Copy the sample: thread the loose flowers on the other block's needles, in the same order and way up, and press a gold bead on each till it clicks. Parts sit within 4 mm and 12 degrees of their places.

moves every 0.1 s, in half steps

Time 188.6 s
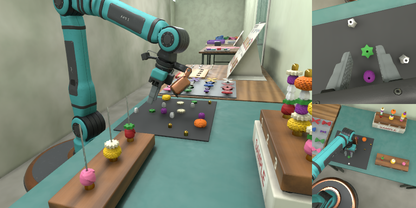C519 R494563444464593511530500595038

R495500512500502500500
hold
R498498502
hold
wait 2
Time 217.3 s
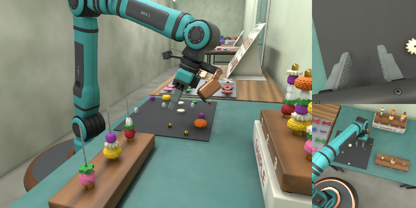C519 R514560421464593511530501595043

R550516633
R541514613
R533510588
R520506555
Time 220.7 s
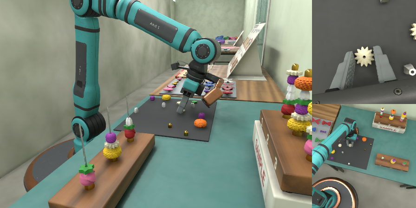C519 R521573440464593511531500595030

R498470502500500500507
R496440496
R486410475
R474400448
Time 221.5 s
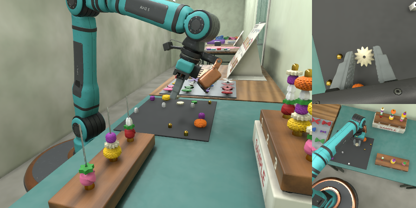C519 R513553422465593512531500595030

R438458368
R438458368
R438456368
R436456368
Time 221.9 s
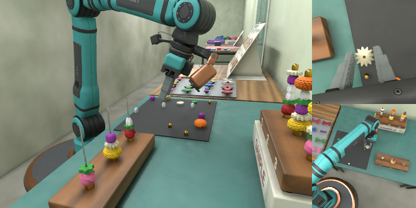C519 R503546400465593512531499595030

R436458366
R438458366
R438458366
R438456366
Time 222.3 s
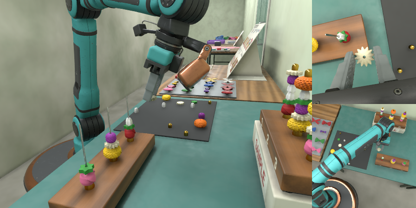C519 R494540379465593512531500595030

R438456366
R438458368
R438462368
R436464366
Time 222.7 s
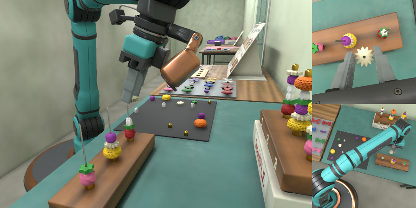C519 R484533357465593512531500595030

R438472368
R440480374
R450488393
R460494417
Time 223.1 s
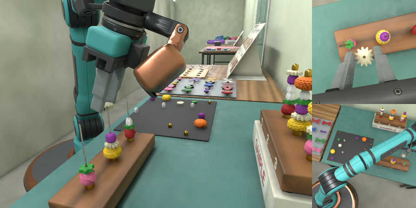C519 R476531338465593512531500595030

R474496450
R484498473
hold
hold
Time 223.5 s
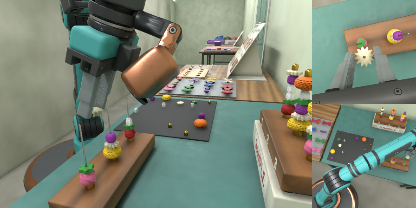C519 R473531333464593511530500595030

hold
hold
R486498499
R474500498
R466502497
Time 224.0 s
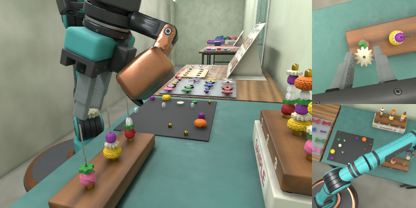C519 R471531332464593511531500595030

R468506496
R476506498
R486508499
R492510501
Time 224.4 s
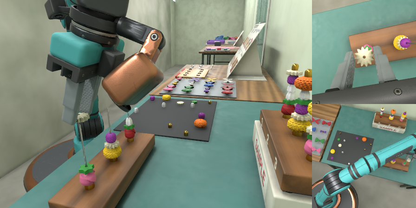C519 R467533331464593511531500595030

R496514502
R498522502
R498532502
R498552502
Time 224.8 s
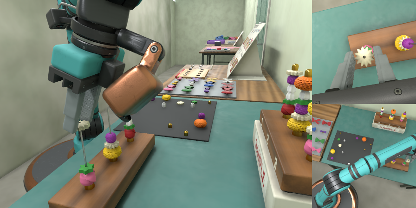C519 R467537331464593511531500595030

R498568502
R498574502
R498572502
R498558502
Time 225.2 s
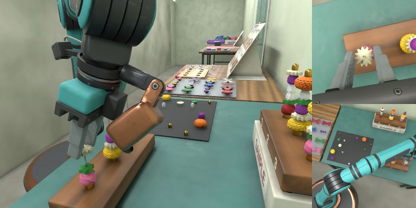C519 R467549331464593511531500595030

R500544502
R500526502
R500512502500500500514
R498504502500500500513
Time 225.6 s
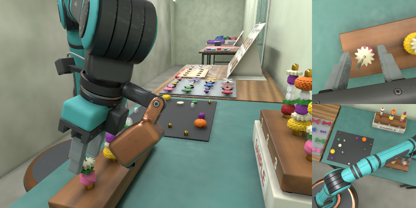C519 R467553331464593511531500595044

hold
hold
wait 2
R524490494
R552482494
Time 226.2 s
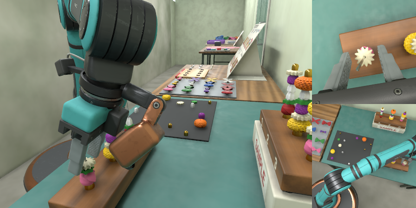C519 R468554331464593511531500595043

R581482514
R594486549
R585494590
R571500619500500500486
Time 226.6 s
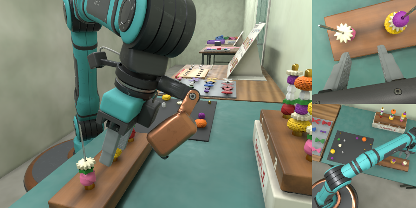C519 R481552336464593511530500595043

R558510634
R551512641
R545514643500500498500
R537514646
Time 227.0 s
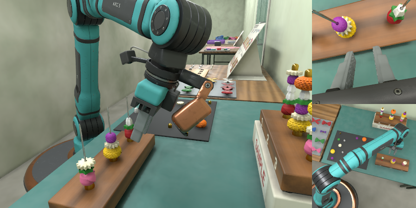C519 R490554358463592511530501595029

R525514649
R513514649
R497514651
R485512650
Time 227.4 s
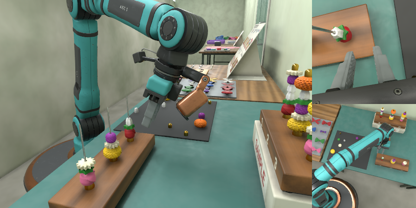C519 R494556378464593511530501595029

R473512648
R467512647
R463514647
R461514647
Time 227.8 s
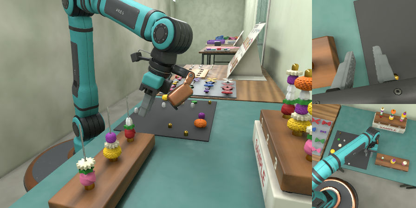C519 R489559404464593511530501595029

R461512647
R461512647
R463512643
R464512637
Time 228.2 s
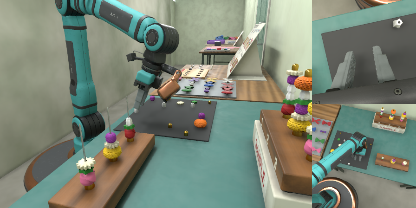C519 R483562428464593511530501595029

R469510615
R477506590
R484504557
R492500531
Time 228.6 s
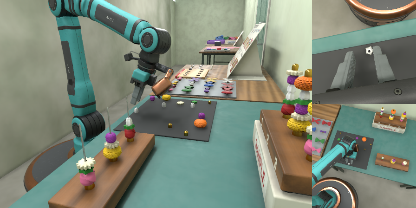C519 R479563444464593511530501595029

R495498514
hold
R498498502
hold
hold
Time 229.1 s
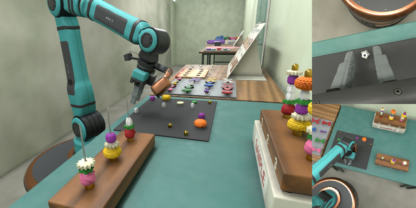C519 R478563445464593511530500595029

hold
hold
R498500500
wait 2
R502510498
R504522498
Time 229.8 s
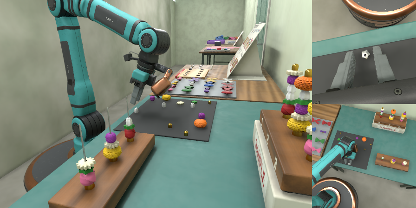C519 R478564445464593511530500595029

R504532498
R500536498
R498532500
R498526500500500500497
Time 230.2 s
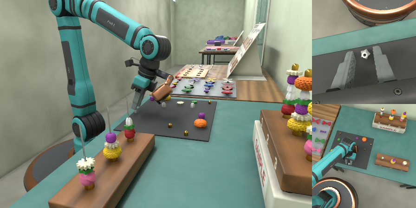C519 R479569444464593511530500595029

R500516502500500500509
R500510502500500500497
hold
R498502500
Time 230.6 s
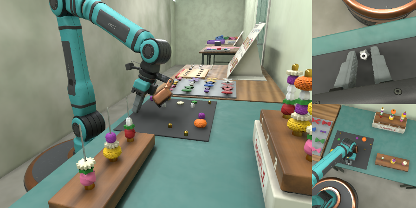C519 R479572444464593511530500595023

R498500500500500500497
hold
R498498502500500500497
hold
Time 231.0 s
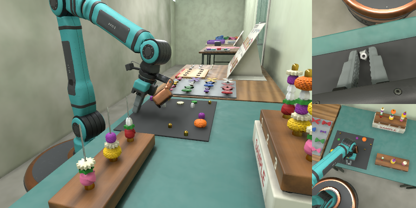C519 R479572444464593511530500595017

R498498502500500500497
hold
hold
R498498500500500500496
R498498500500500500509
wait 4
R498474502498500498507
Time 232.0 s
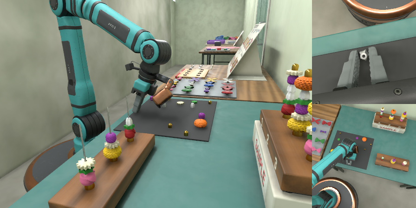C519 R479572444464593512530500595017

R500446500
R501414484
R503398464500500500500
R507402431
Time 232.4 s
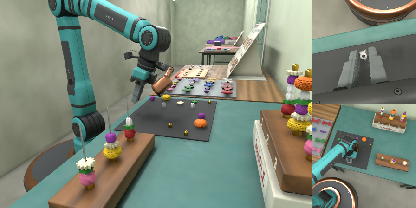C519 R479562442465593511530500595016

R509414407
R509428387
R511434379
R511436377
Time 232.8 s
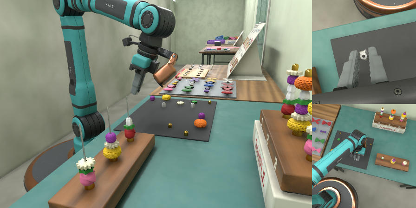C519 R482548424465593512531500595016

R511436377
R511438377
R511438377
R513444375
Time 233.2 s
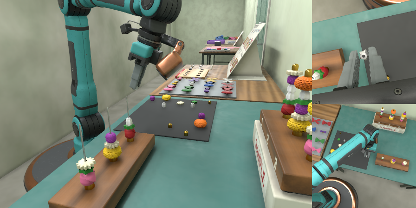C519 R484538404465593512531500595016

R513450375
R513462375
R511472381
R508484399
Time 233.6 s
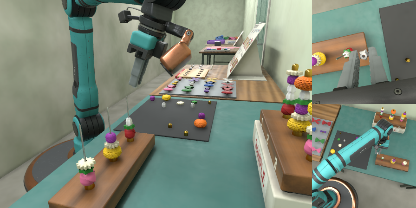C519 R486532384464593512531500595016

R506492421
R502496452
R500498474
hold
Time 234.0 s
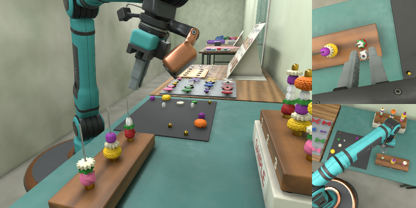C519 R487532376464593511530500595016

hold
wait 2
R488498499
R478500498
R469502494
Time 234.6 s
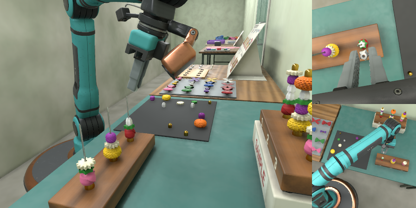C519 R486532375464593511530500595016

R472504496
R480506498
R486508499
R492510501
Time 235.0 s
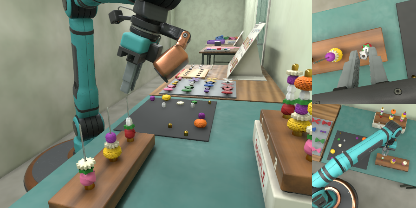C519 R482533374464593511530500595016

R496514502
R498524502
R498536502
R498552502
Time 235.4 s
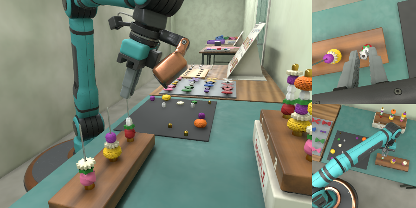C519 R482537374464593511530500595016

R498562502
R498558502
R500546502
R498528502
